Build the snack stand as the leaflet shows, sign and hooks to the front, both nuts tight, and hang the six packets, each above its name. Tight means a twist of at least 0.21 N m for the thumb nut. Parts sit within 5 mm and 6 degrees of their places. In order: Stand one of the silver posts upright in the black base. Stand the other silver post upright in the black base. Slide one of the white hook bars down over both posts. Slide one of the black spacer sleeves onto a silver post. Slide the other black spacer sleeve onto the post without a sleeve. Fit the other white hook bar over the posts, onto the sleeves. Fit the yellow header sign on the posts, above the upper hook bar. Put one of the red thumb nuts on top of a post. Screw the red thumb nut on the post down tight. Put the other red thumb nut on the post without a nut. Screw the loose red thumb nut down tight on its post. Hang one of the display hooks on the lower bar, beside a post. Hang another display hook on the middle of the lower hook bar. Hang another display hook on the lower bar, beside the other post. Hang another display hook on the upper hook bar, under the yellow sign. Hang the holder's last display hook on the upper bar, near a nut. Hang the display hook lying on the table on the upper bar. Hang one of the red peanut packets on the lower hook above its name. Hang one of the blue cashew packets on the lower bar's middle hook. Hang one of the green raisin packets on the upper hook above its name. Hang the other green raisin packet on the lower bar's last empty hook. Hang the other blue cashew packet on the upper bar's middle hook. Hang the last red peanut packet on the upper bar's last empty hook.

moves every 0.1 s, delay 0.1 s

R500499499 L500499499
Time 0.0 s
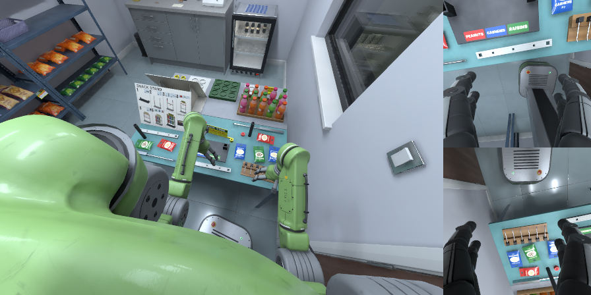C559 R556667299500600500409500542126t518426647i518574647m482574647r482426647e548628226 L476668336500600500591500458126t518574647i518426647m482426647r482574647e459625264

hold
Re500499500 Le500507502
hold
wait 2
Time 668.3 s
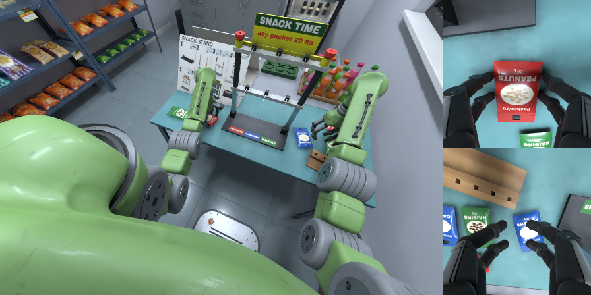C559 R613637342500600500403500526030t519477647i518523646m482523646r482478647e578594276 L484658390500600499445499416076t518547647i518455646m482455647r482545646e469608315

Lt500496500i500501500m500501500r500499500
Lt500495500
Lt500498500i500505500m500505500r500495500
Lt500495499i500512499m500511499r500489499
hold
Lt500495500i500510500
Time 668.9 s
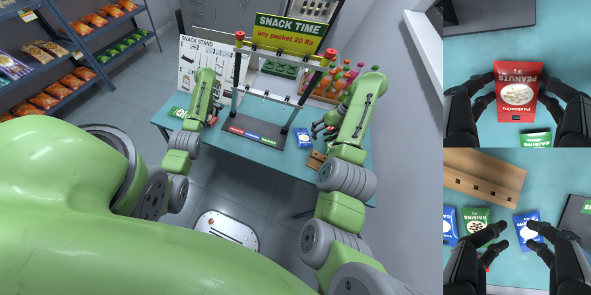C559 R613637342500600500403500526030t519477647i518523646m482523646r482478647e578594276 L484658390500600499445499416070t518544646i518458646m482457646r482543646e469608315

hold
hold
Li500509499m500509500r500491500
hold
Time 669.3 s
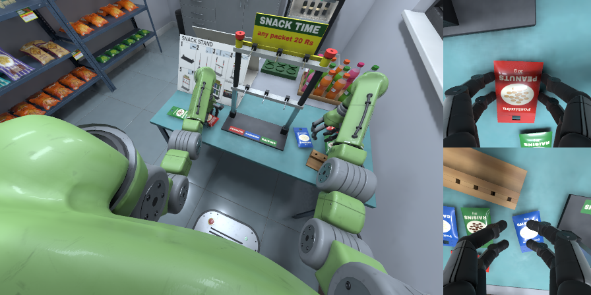C559 R613637342500600500403500526030t519477647i518523646m482523646r482478647e578594276 L484658390500600499445499416070t518544647i518458647m482458646r482543646e469608315

hold
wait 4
L500494498500501500500
L500487497501501500500
L501481495502502501500
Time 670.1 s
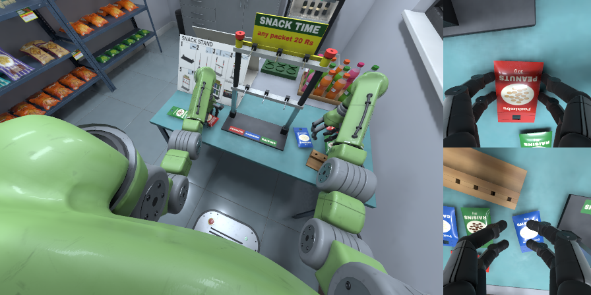C559 R613637342500600500403500526030t519477647i518523646m482523646r482478647e578594276 L484658390500600499445499417070t518544647i518458647m482458647r482544647e469608315

L501479492502504502500
L503481490504507503500
L504485489505509504500
L505489487506511505500
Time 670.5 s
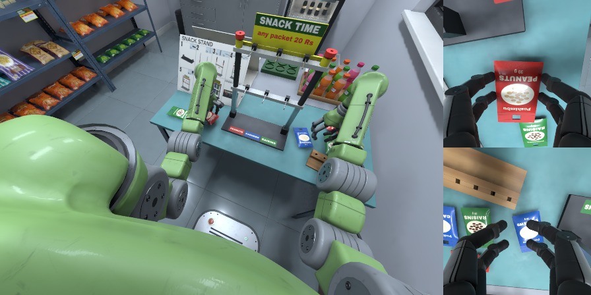C559 R613637342500600500403500526030t519477647i518523646m482523646r482478647e578594276 L485650387498600504440501420070t518544647i518458647m482458647r482544647e470607312

L506491485507512506500
L507493484508513506500
L507493484508513506500
L507493484508513506500
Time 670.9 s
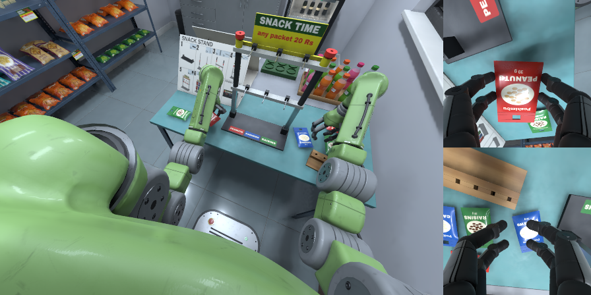C559 R613637342499600499403500526030t519477647i518523646m482523646r482478647e578594276 L487646382492598515427504432070t518544647i518458647m482458647r482544647e471612303

Re501499501 L506493484508513506500e502518481
L506493484507514506500
L506493484507514507500
L505492485508513506500
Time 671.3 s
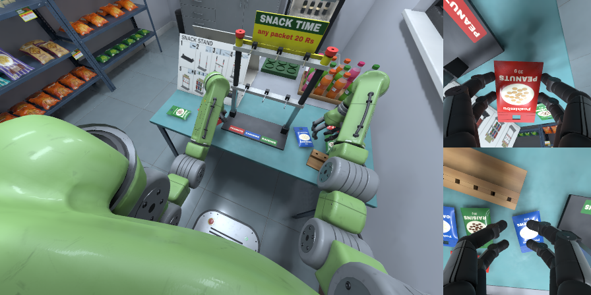C559 R613636342499600500403500526030t519477647i518523646m482523646r482478647e578592276 L490642376488595529414505449070t518544647i518458647m482458647r482544647e471618294

L506494485508513506500
L507494486509513505500
L508495487509513504500
L509495488510512503500
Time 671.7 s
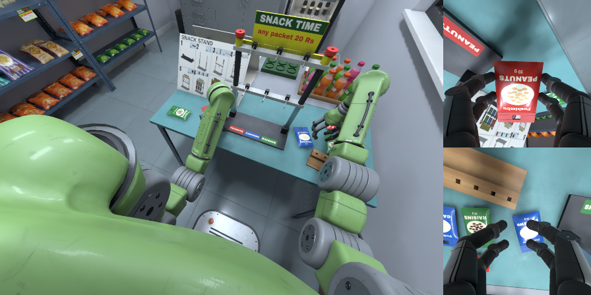C559 R613636342499600500403500526030t519477647i518523646m482523646r482478647e578592276 L492639370488589544406503467070t518544647i518458647m482458647r482544647e470624285

L510495490511512502500
L511495491512511501500
L512496492512511500500
L513496493512511499500
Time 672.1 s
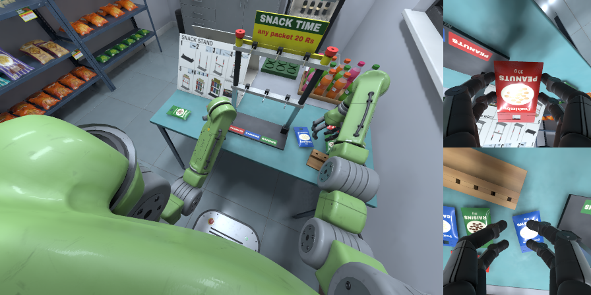C559 R613636342499600500403500526030t519477647i518523646m482523646r482478647e578592276 L497636367494581559401504485070t518544647i518458647m482458647r482544647e467630275

L513496494513511499500
L512496494513512499500
L512496493513512499500
L512496493513511499500
